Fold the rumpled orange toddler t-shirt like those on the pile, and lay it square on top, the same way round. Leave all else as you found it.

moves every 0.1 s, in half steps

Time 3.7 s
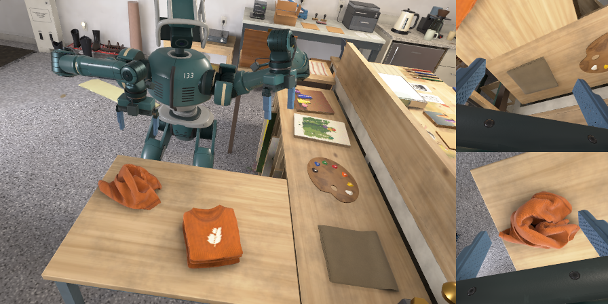C537 R441649460500600500600500492110e372606490 L559611454519597482569500573110e579595520

B526514524
B514507514
hold
hold
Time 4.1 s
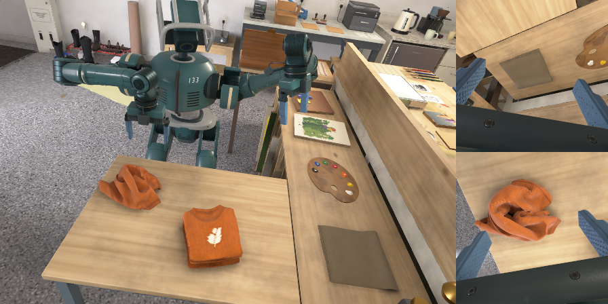C537 R449649452500600500600500496110e380606478 L567611451519597483565500576110e584595518

hold
hold
hold
hold
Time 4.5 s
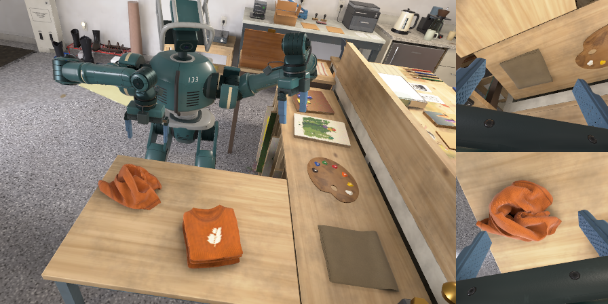C537 R449649452500600500600500496110e379606478 L567611451520597483565500576110e584595518

R496502499500506500500 L487508497500508500500
R491504498500514500497 L474518495502516500500
R487506497500520500500 L466526493502522500500
R485506497500522500497 L461528490502526502500
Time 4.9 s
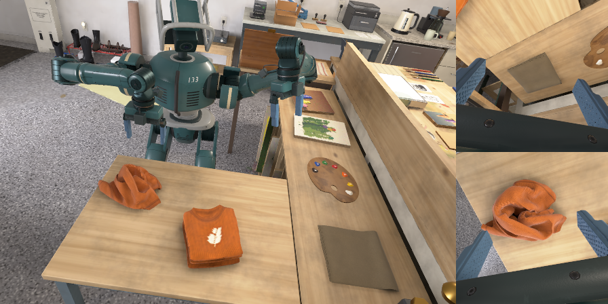C537 R447650452500600500599500486104e378606479 L561615450518597482574499567110e584596517

R483506497500524500500 L455532489502530502500
R481508496500526500497 L451534490502532502500
R480508494500528500500 L447538491502534502500
R481510496500528500500 L446538489502536502500e495500487
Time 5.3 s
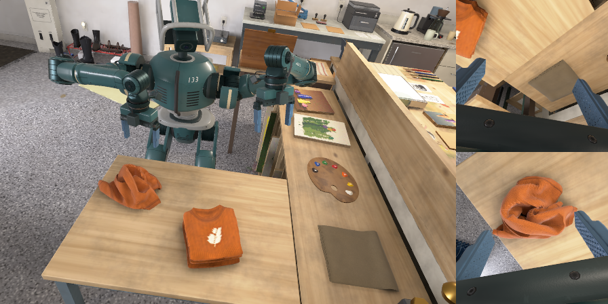C537 R443652451500600500594500467101e375607480 L551622448512597480588499548110e584598515

R481510496500530500500 L444540487504536501500
R479508496500532500495 L442542488504538501500
R478508494500532500500 L442542488502538502500
R478508494500530500497 L442540488502538502500
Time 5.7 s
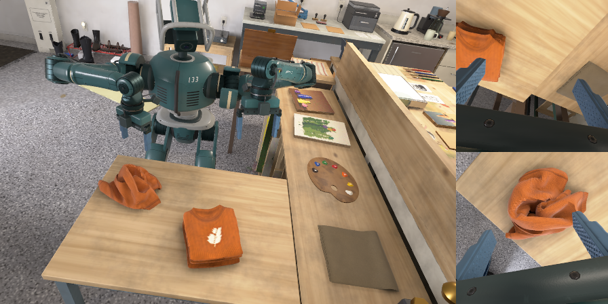C537 R438654450500600500584500446093e371607481 L539631445506598480598499522110e582598511

R479510496500530500500 L443540490502538502500
R479510496500530500500 L445540489502536502500
R481508496500528500500 L447538491502534502500e485498477
R481508496500526500496 L449536491502532502500e483496477
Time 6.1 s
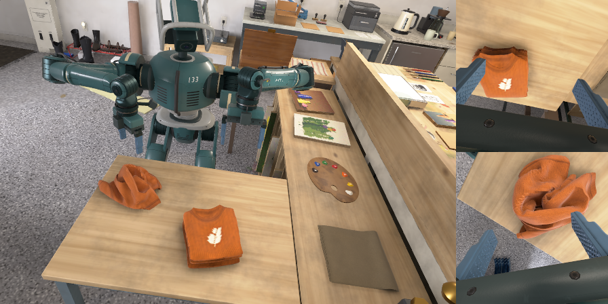C537 R434656449500600500571500430090e368608483 L527639443500598481600499496110e580599505

R483506496500524500500 L455532491502530502500
R485506497500522500500 L459530492502528500500
R487506497500520500500e491494508 L464526493502524500500
R489506498500516500500 L468522495502520502500
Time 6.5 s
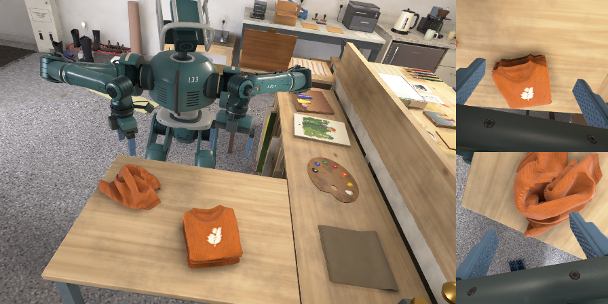C537 R431657448500600500559500419089e365608484 L519645441497598483597499477110e576599500

R494502499500510500500 L481512496500512502500
hold
hold
hold
R496502499500508500497 L490504500500506500497
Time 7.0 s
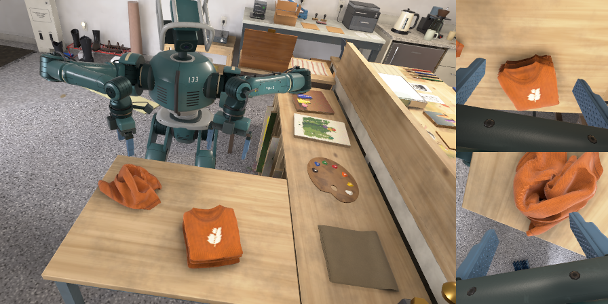C537 R430657448500600500557500418089e365608485 L517646441495598483596500473110e576599499

R491504498500516500500 L477510499502516498493
R489508496500520500500 L467514497503522497500
R487508497500522500494 L462516496503524497495
R487510497500526500500 L458516497502526498500
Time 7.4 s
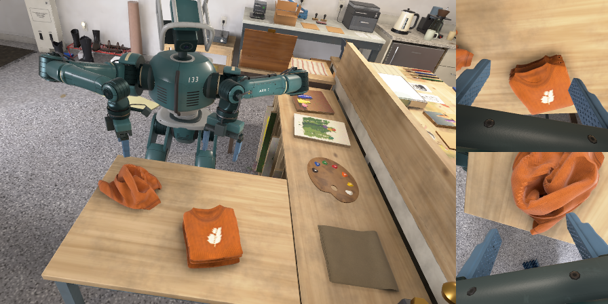C537 R428658448500600500545500411080e364608486 L511648440495599486592499460098e572599495

R485508497500528500496 L454518497501530496494e470494476
R485510495500530500500 L451520498501532496500e465494473
R483510496500532500496 L448522497503534495494e463498469
R483512496500534500500 L446520495503536497500e462502467
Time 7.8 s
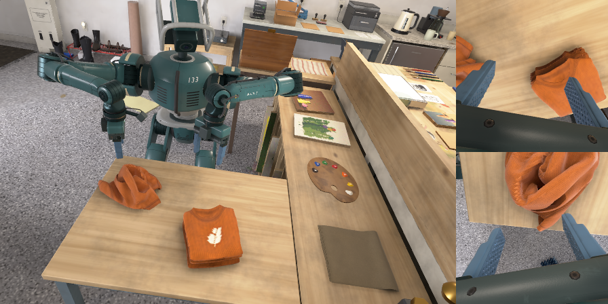C537 R425661447500600500524500403072e362609487 L501652440495599488580497440086e565598489

R481512496500536500496 L444522496503536497494e460504466
R480512494500536500500 L444522498501536496500e456504466
R480512494500536500496 L444524498501538496493e454506467
R480512494500538500500 L442524496503538495500e450510468
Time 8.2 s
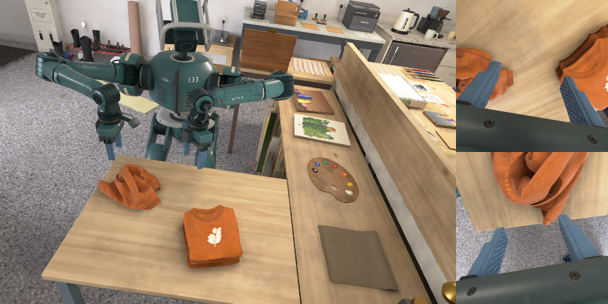C537 R421663446500600500498500400064e359610489 L489657439495600492561497421073e556599481

R481512496500538500496 L442524496503538495494e448510468
R481512496500536500500 L442524496503538495500e449512470
R483510496500534500497 L444522496503536497495e449512474
R483512496500534500500 L446522497503534497500
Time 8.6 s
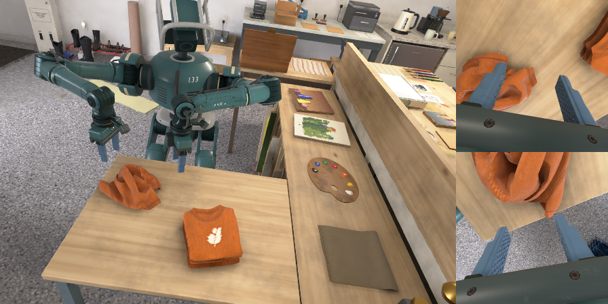C537 R417666445500600500472500404057e357610490 L477662438496600496537498407062e544602475

R483510496500534500497 L448520497502534498495
R483510496500532500500 L452518496501534496500
R485510495500530500497 L454518497501532496496
R485510495500526500500 L458518497502528498500
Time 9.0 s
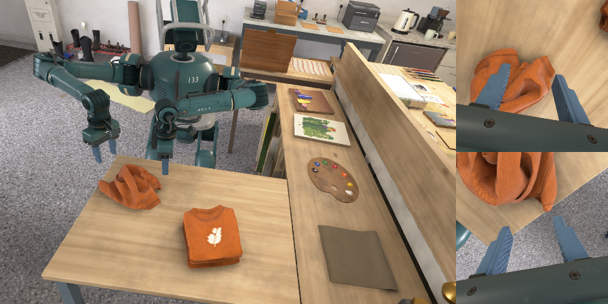C537 R413668444500600500450500414051e355611492 L467666437498600498513499401053e534605471

R487508497500524500500 L463516498502524498497
R489506498500522500500 L467514497502522498500
R489506498500518500500 L471512498502520498500
R494504499500510500500 L484506499
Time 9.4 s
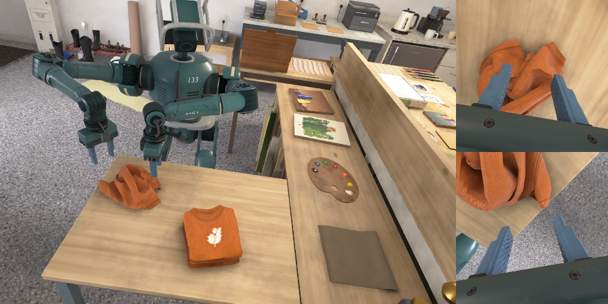C537 R411669443500600500437500423051e354612492 L459669436500600500496500400050e526608468

R498502500500504500497 L494502499
R500500500500500500497
hold
hold
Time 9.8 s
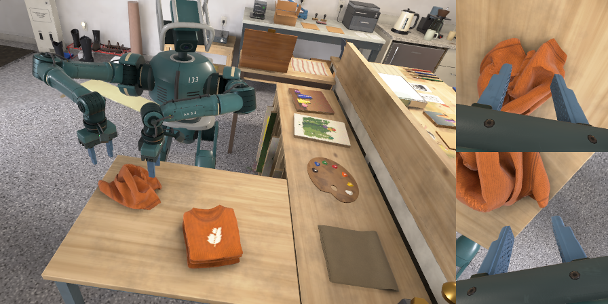C537 R410670443500600500436500424048e354612493 L459669436500600500495500400050e525608468

hold
R499508496 L498510500500502500496e496496501
R496518493 L498518500500502500491
R494528491500498500500 L496526501500502500500
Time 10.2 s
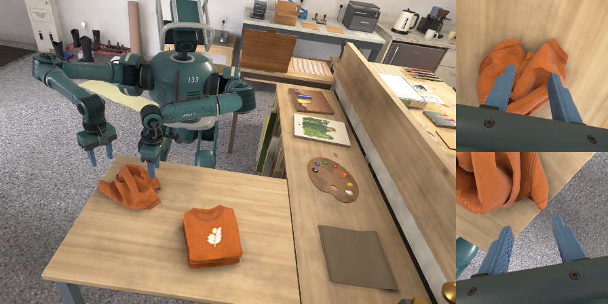C537 R410672442500600500436500423048e354613492 L458672436500600500494500400041e525608468

R494532491500498500497e500506498 L496530501500502500494
R494536489500498500500 L494534501
R494538489500496500500 L496536499500502500493
R494542491 L496542499
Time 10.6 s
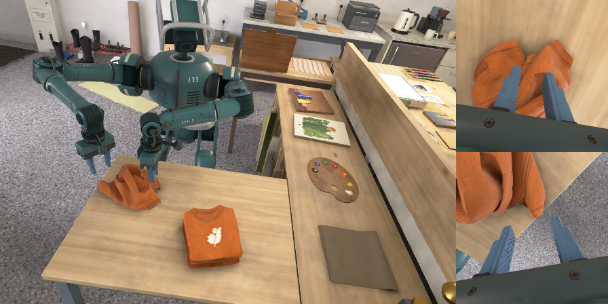C537 R409679441500600500437500422045e354615491 L457678436500600500493500400028e524612467

R496544491498498500497 L496542499500504500494
R496544493498498500500 L498542500
R497544497500496500500 L498542500
R500542498 L500542500498502500500
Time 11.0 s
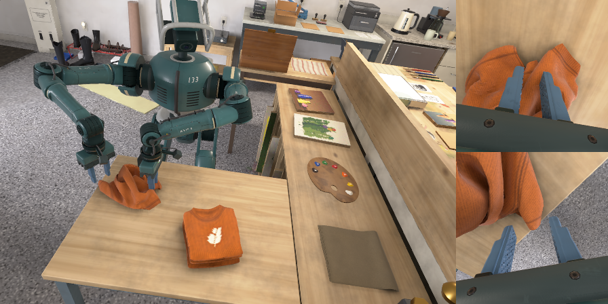C537 R408688439500600500439500421042e354619490 L457687436500600500491500400022e523617466

R500540498 L498540500e497516497
R500538500 L500538500e495514497
R500536500 L500536500e495514497
R500530500 L500530498e498512498
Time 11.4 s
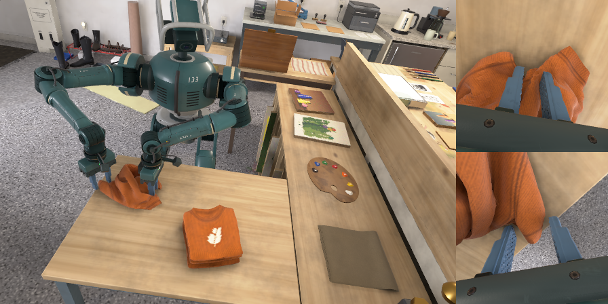C537 R408697439500600500439500421042e354623489 L457696436500600499490499400022e523620465

R500524500 L500526500
R500514500 L500514500500500500497
R500506500 L502508500
L502508500502500500500
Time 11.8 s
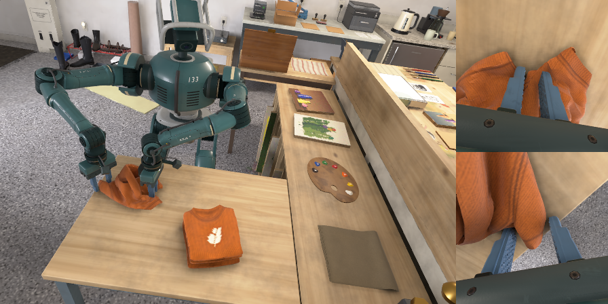C537 R408699439500600500439500421042e355624488 L456698436500600499490499400019e522621465

hold
hold
hold
R500506500500500502489 L502508502502500500497
hold
